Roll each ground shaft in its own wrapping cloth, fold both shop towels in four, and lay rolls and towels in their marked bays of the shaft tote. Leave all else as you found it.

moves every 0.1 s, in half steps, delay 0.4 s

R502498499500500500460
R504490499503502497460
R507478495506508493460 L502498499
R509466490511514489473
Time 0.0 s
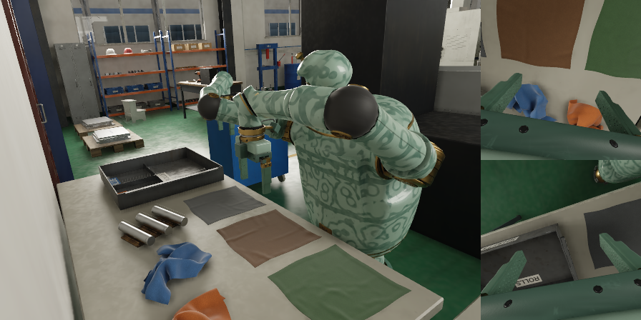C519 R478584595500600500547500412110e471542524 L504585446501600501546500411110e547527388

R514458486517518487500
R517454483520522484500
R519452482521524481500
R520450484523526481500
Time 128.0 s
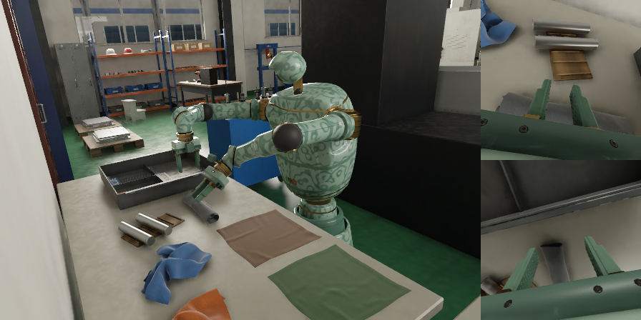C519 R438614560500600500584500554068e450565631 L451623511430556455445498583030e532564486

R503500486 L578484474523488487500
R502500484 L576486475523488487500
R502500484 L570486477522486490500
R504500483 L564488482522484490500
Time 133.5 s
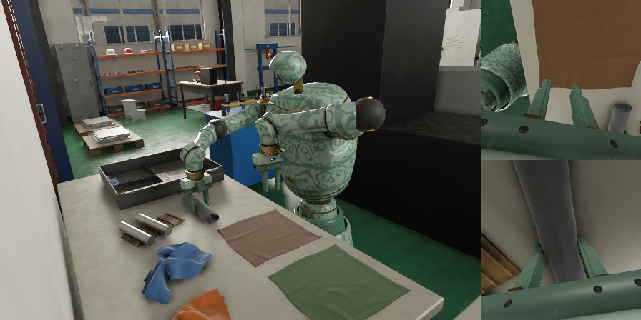C519 R451639520501600500584499554048e467579591 L519611494501600500404501471030e583545462

R501498502500500500490
R500498500500500500490
hold
hold
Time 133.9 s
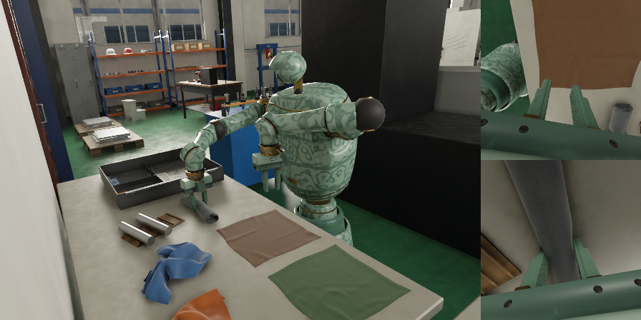C519 R451639520501600500584499554036e467579591 L519611494501600500404501471030e583545462

R503486501499500503500
R503472503
R503454503
R501438504
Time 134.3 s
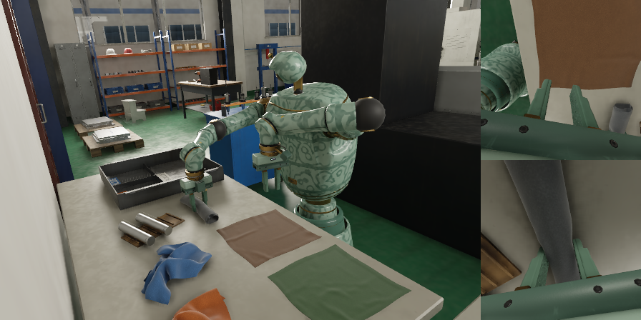C519 R451639520501600500584499554036e467579591 L519611494501600500404501471030e583545462

R497426508
R494418513
R493420520
R490428525
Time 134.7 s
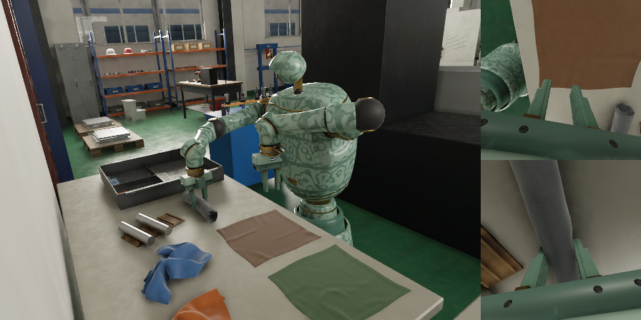C519 R451635521500600500584500554036e466577592 L519611494501600500404501471030e583545462

R486446529
R484466532
R483482534
R480488538
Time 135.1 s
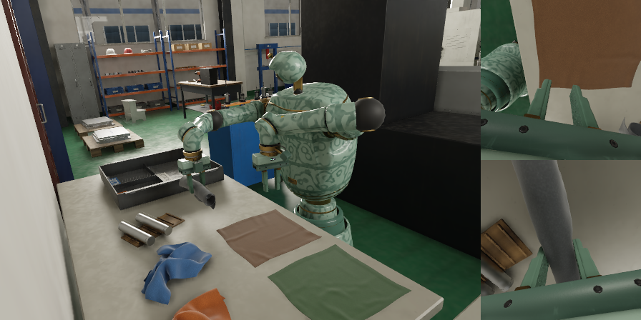C519 R450619523500600500584500554036e463567595 L519611494501600500404501471030e583545462

R478492543
R476492548
R473492551501498502500
R470492556e479506551
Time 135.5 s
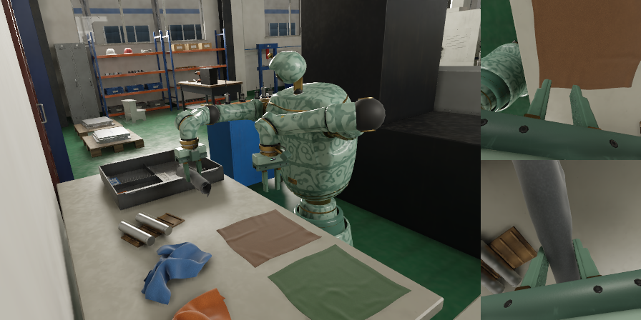C519 R447612529500600500584500554036e460563601 L519611494501600500404501471030e583545462

R469494559e480506555 Le501494502
R466494562
R465490565
R466492567
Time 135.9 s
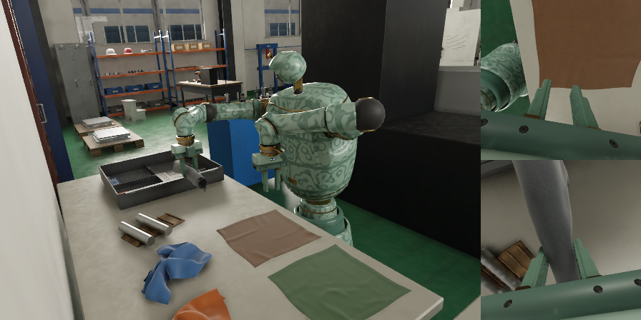C519 R442611539500600500584501554036e455562610 L519611494501600500404501471030e583545462

R465494569500498500500 L502500499
R465496569
R463494570
R461494571
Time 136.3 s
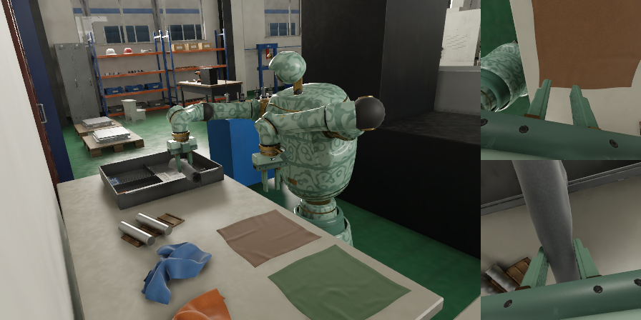C519 R434610552499600500584501554036e452563622 L519611494501600500404501471030e583544462

R460494569
R460496569
R461494566
R463494566
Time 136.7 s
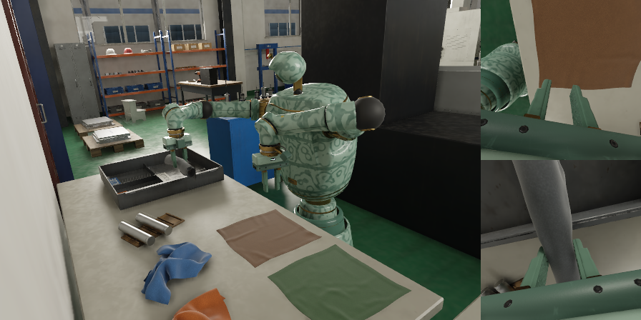C519 R427610566499600499583501555036e450562635 L519611494501600500404501471030e583544462

R462494564500498500500
R464496563
R465498559
R466502556
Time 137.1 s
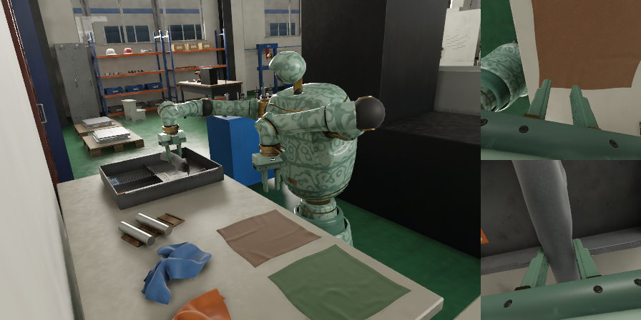C519 R418609581499600499583501555036e450562646 L519611494501600500404501471030e583544462

R463508555
R462512551
R464512546
R469510537
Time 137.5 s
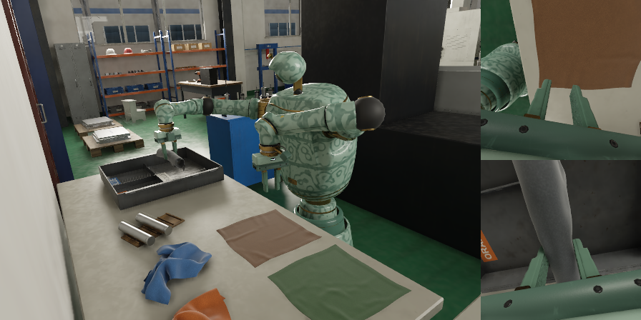C519 R410609594500600499583501556036e451562654 L519611494501600500404501471030e583544462

R477508530
R484506521
R492502512
hold
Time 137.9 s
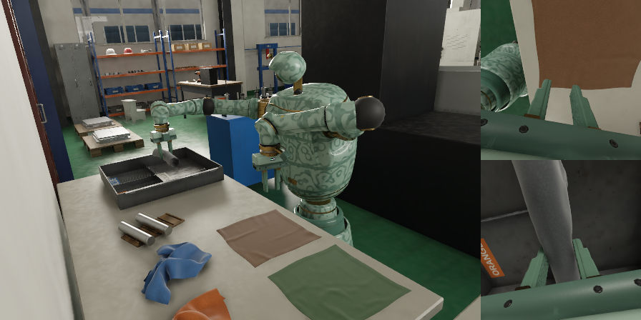C519 R402612604500600499583501556036e452563658 L519611494501600500404501471030e583544462

hold
hold
hold
hold
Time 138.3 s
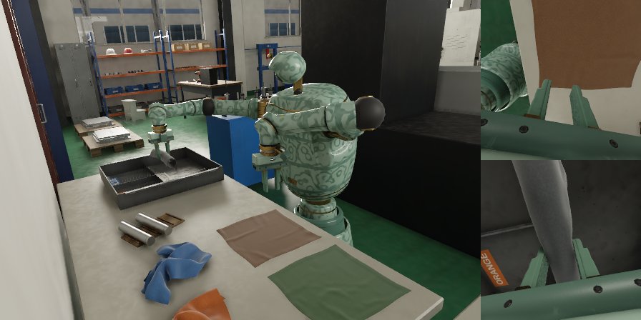C519 R399614609500600499583501556036e452563659 L519611494501600500404501471030e583544462

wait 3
R501502497
R499508498
R497516497
R497520497
R497524497
R497526497502500499500
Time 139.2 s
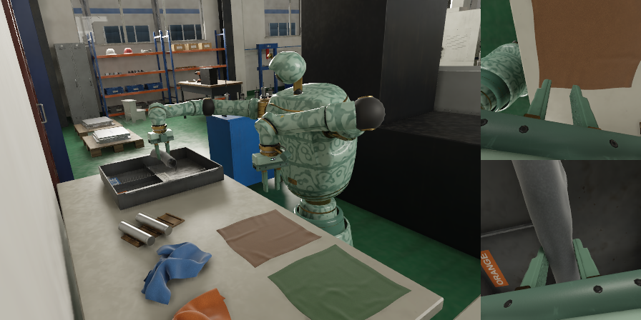C519 R399615609500600499583501556036e452564658 L519611494501600500404501471030e583544462

R497526499
R500526500
R500524500
R500524500
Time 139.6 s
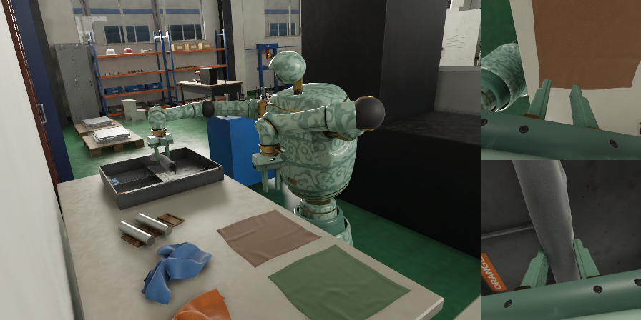C519 R398620608500600499583501556036e452566657 L519611494501600500404501471030e583544462

R502524499
R505524502
R508524505
R512522508
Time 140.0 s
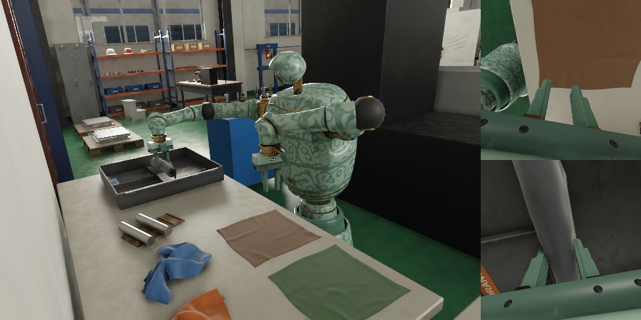C519 R397626608500600500583500556036e452569656 L519611494501600500404501471030e583544462

R517520511
R520514512
R520510514
R518508512
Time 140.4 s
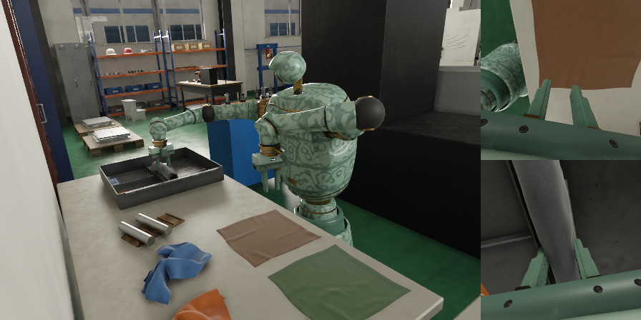C519 R397632608500600500583500556036e452572656 L519611494501600500404501471030e583544462

R514506509
R510504505
R505500502
hold
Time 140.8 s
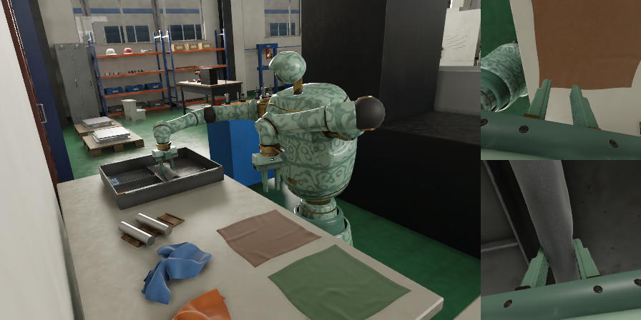C519 R401636610500600500583500556036e453574661 L519611494501600500404501471030e583544462

hold
hold
R503498501
hold
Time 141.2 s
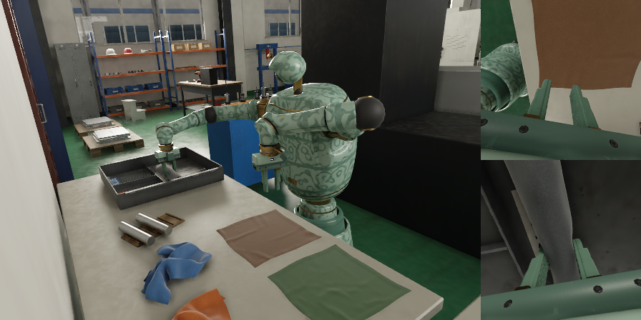C519 R403638612500600500583500556036e454575663 L519611494501600500404501471030e583544462

R501500502
R500500500
hold
R501496502
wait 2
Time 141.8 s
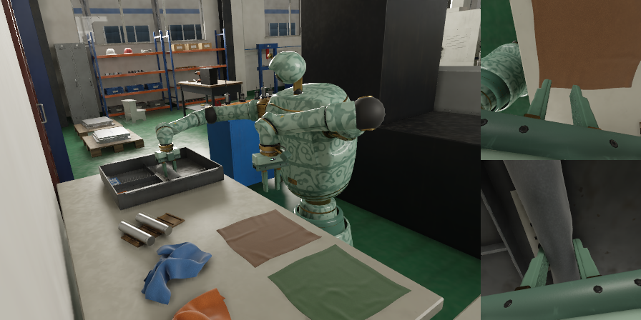C519 R403638612500600500583500556036e454575663 L519611494501600500404501471030e583544462

R502496499
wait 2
R500500500500500500514
R500500500500500500509
R502500499
hold
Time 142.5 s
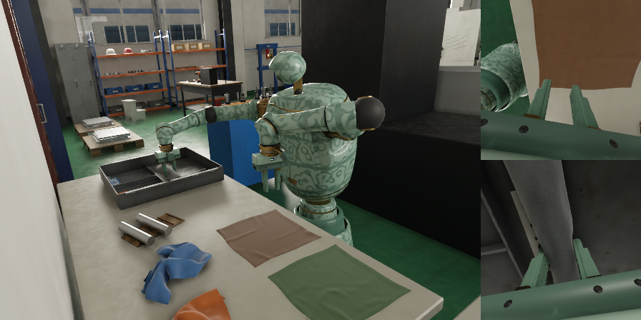C519 R403638612500600500583500556036e454575663 L519611494501600500404501471030e583544462

hold
hold
hold
hold
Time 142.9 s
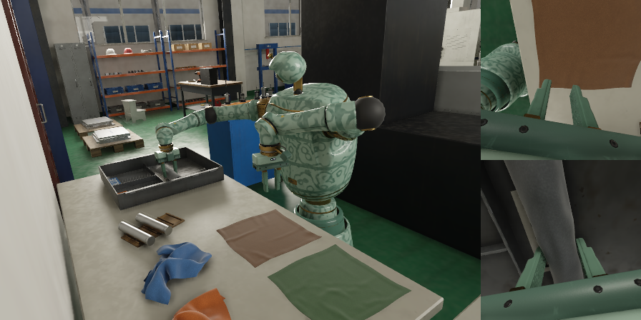C519 R403638612500600500583500556045e454575663 L519611494501600500404501471030e583544462

R501498502500500500514
hold
hold
hold
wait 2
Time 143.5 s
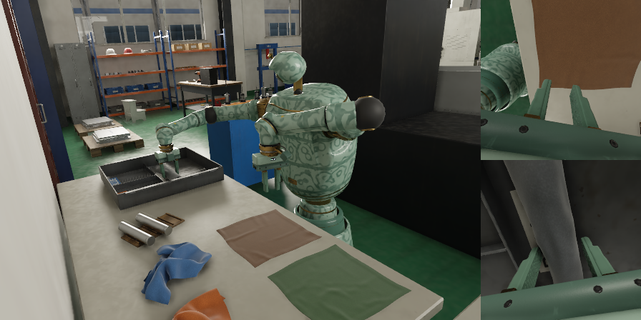C519 R403638612500600500583500556059e454575663 L519611494501600500404501471030e583544462

R500488500
R500474500
R501458502
R503450501
R501442497
R501438491
R502438478
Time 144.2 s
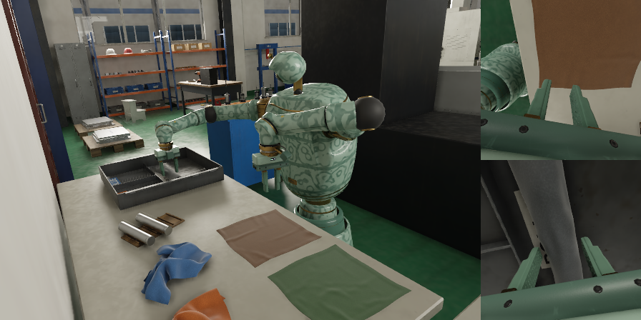C519 R403635612500600500583500556059e454574663 L519611494501600500404501471030e583544462

R502440467
R501454459500498500500
R504472455500496500500
R505488453500492500500
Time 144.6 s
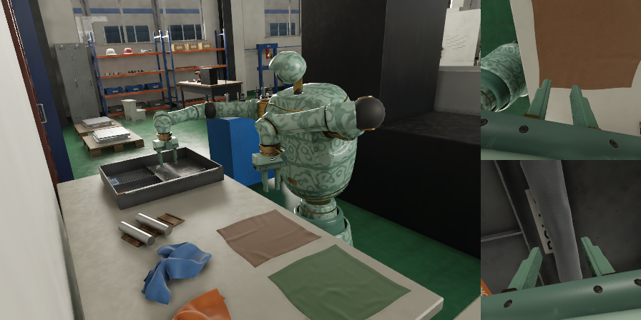C519 R403623611500600500583500556059e454569663 L519611494501600500404501471030e583544462

R507496452500490500500
R508498450500488500500
R508498448500486500500
R509498445498486501500
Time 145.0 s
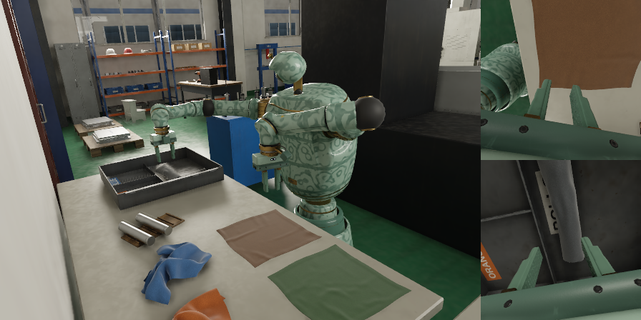C519 R403615602500600500582500558059e452564657 L519611494501600500404501471030e583544462

R510498443498486501500
R513498439500486500500
R514498437500488500500
R517498432498488501500
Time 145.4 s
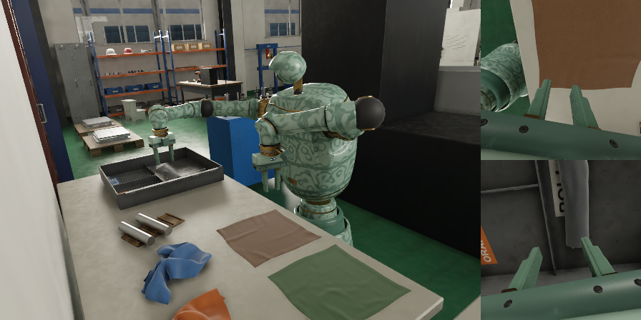C519 R405614591500600500576499565059e450564648 L519611494501600500404501471030e583544462

R517498432498488501500
R514498437500488500500
R513498446501490502500
R511498457499492503500
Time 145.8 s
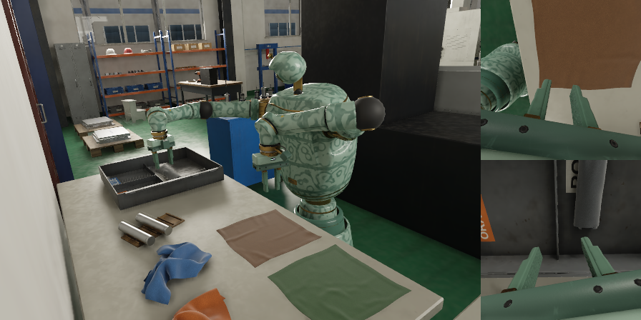C519 R407614578501600500569500572059e450563638 L519611494501600500404501471030e583544462

R507500469498494501500
R504500483
hold
R502498499
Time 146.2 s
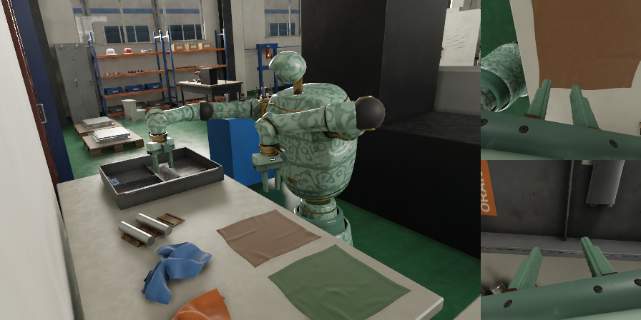C519 R410614565500600500563500577059e451563626 L519611494501600500404501471030e583544462

hold
hold
B501503500
B504507500
B507512500
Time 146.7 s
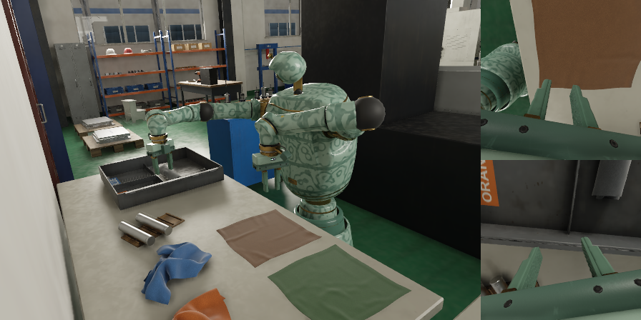C519 R410614562500600500562500578059e452563622 L519611494501600500404501471030e583544462

B509517500
B512522500
B514526500
B516530500
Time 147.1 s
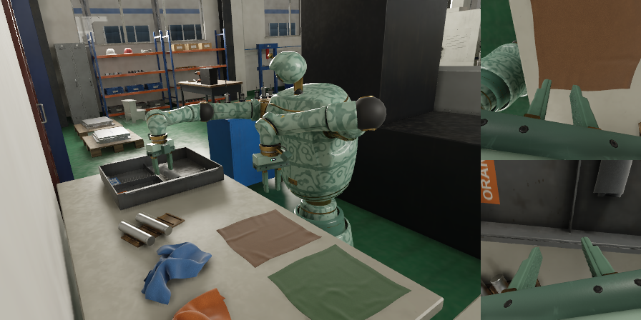C519 R411614560500600499562500578059e452563620 L519611492501600499404501471030e583544461

B518533500
B520535500
B521537500
B522539500
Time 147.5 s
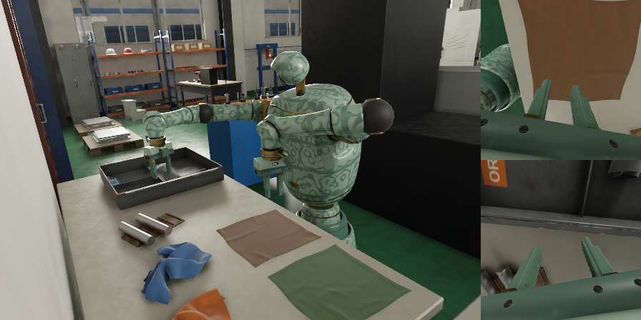C519 R411614549500600499562500578059e452563611 L520611481501600500404501471030e584544451

B522540500
B521540500
B521539500
B520537500
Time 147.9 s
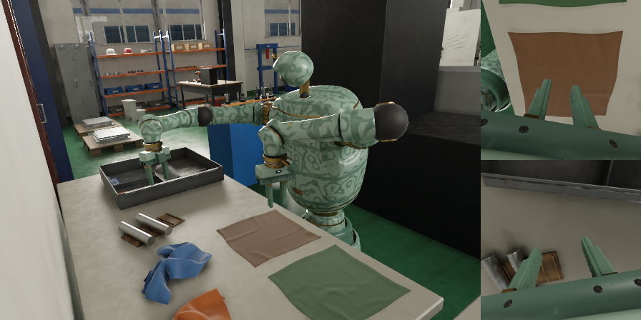C519 R412614532500600499562500578059e453563594 L520611464501600499404501471030e585544434

B519535500
B517532500
B516529501
B514525501
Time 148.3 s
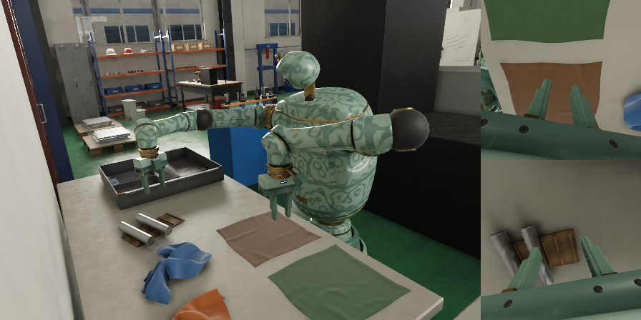C519 R413614513500600500562500579059e454563575 L522611445501600500404501471030e586544416

B511520500
B508515500
B506510500
B503505500
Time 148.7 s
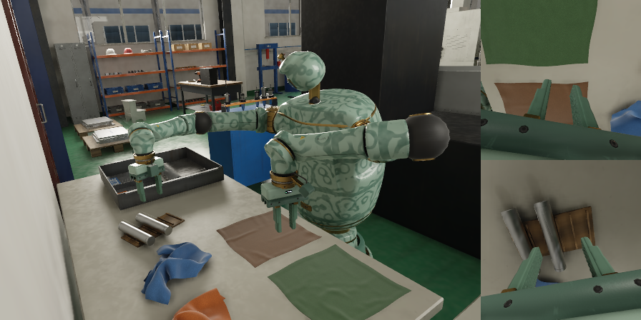C519 R414614498500600500562500579059e455563559 L523611430501600500404501471030e587544400

hold
hold
hold
hold
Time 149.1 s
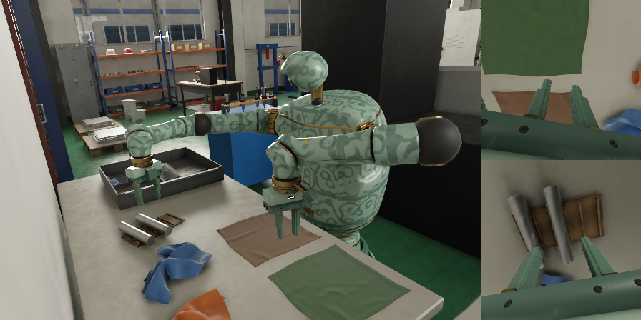C519 R415614491500600500562500579059e456563552 L523611423501600500404501471030e587544392

R500508500500500500495
R500518500
R500528500
R498536501
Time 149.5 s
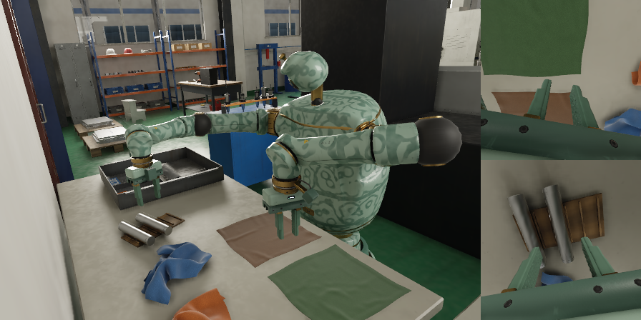C519 R415614491500600500562500579059e456563551 L523611423501600500404501471030e587544392

R498542501
R498546501
R500548500
R501548502
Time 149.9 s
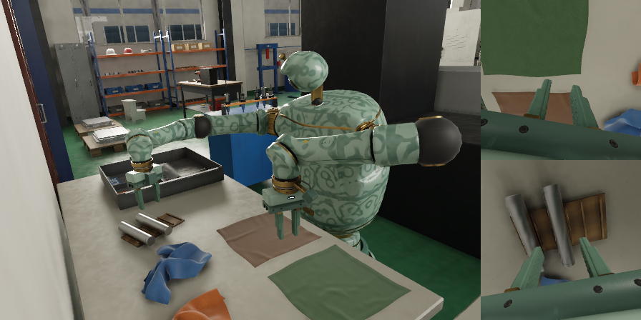C519 R414619491500600500562500579054e456565551 L523611423501600500404501471030e587544392

R501542502
R501534502
R500526500
R500518500
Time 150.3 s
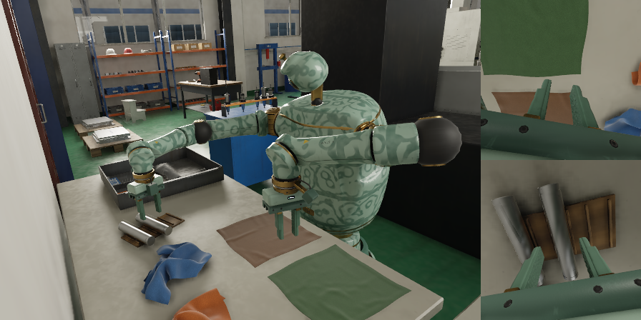C519 R414629491500600500562500579054e456570551 L523611423501600500404501471030e587544392

R503510501
hold
hold
R500498500
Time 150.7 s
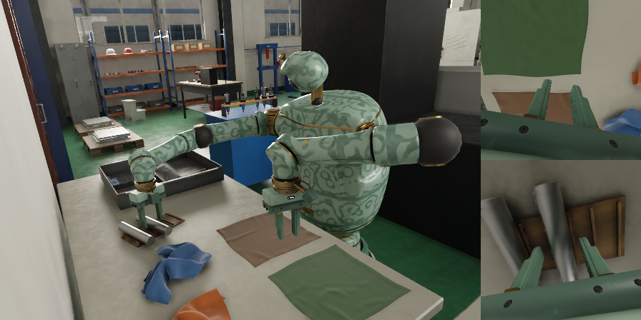C519 R414636491500600500562500579054e456575550 L523611423501600500404501471030e587544392

R500498500500500500460
R500498500500500500460
R501498502500500500460
R501500502500500500490
R501500502500500500490
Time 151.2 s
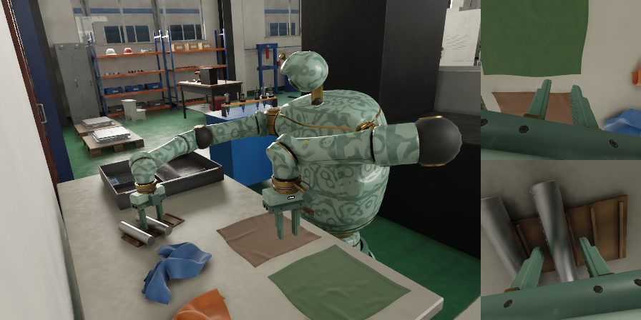C519 R414637491500600500562500579054e456576551 L523611423501600500404501471030e587544392

R500498500500500500490
hold
hold
hold
hold
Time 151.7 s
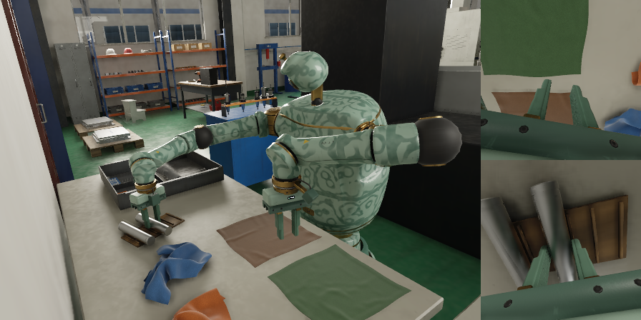C519 R414637491500600500562500579032e456576550 L523611423501600500404501471030e587544392

R501484502
R501470504
R505452502
R514440503
R533432502
R551438504
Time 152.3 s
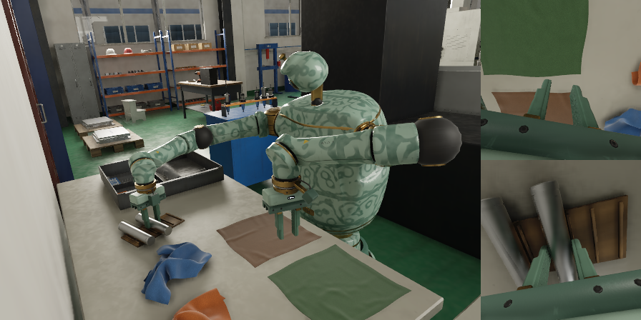C519 R414636491500600500562500579032e456575550 L523611423501600500404501471030e587544392

R561456502502500499500
R564476499502502499500
R564490493500506500500
R563496486500510500500
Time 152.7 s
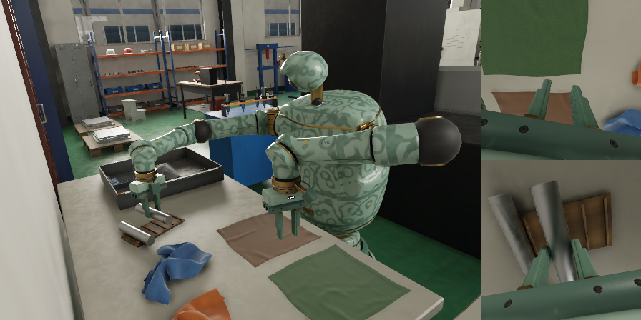C519 R417625492500600499562500579032e455569554 L523611423501600500404501471030e587544392

R566498481499510498500
R569498478499510498500
R570498475500510500500
R573498472502510499500
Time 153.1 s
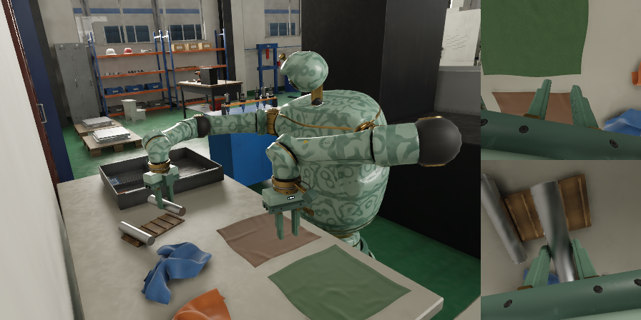C519 R429620491499600500563500577032e454567560 L523611423501600500404501471030e587544392

R574500469501510497500
R574502469499510498500
R574502469500510500500
R575500467500510500500
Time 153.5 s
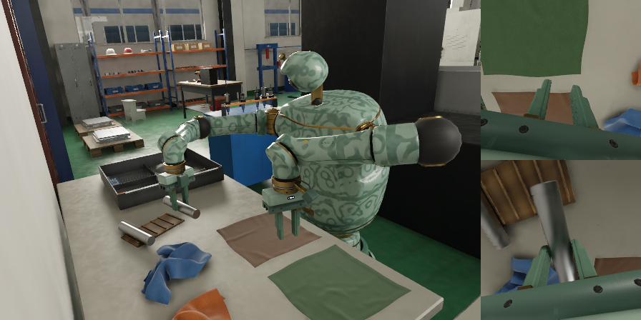C519 R443620486499600500569501572032e454568558 L523611423501600500404501471030e587544392

R573500466500510500500
R571502468500510500500
R568504472500510500500
R566506472499510498500
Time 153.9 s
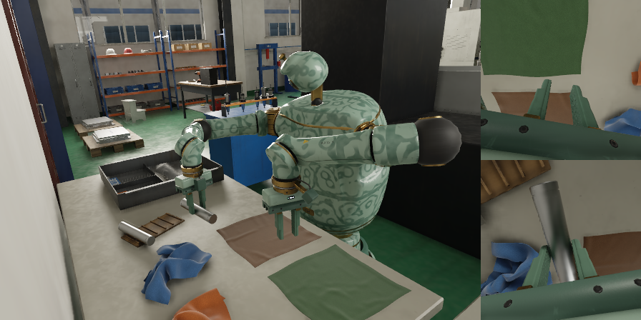C519 R458621480500600500575500567032e455570552 L523611423501600500404501471030e587544392

R557510476497510499500
R546514480498510501500
R535512486500508500500
R526508490500506500500
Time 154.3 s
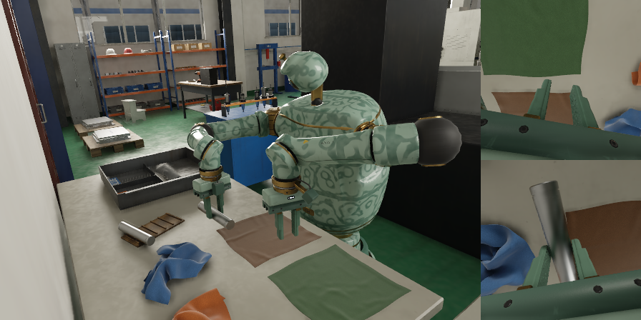C519 R473622473500600501580500561032e458572543 L523611423501600500404501471030e587544392

R513502495
hold
hold
B499501500
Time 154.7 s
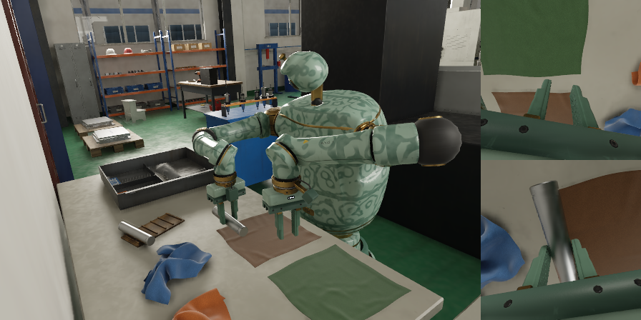C519 R483625468500600500584500555032e461576536 L523611423501600500404501471030e587544392

R503498501 B491503500
B477506501
B463510501
B453514501
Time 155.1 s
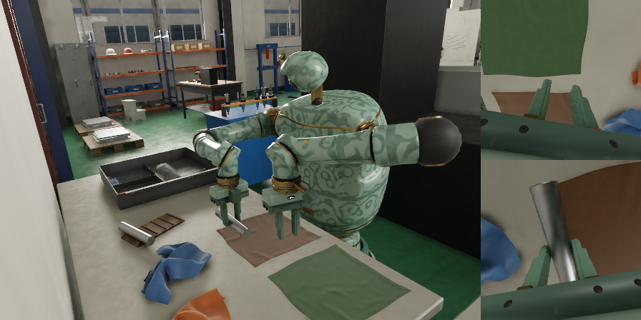C519 R485626467500600500584500554032e461576536 L523611423501600500404501471030e587544392

B449515501
B452513501
B461511501
B475507501
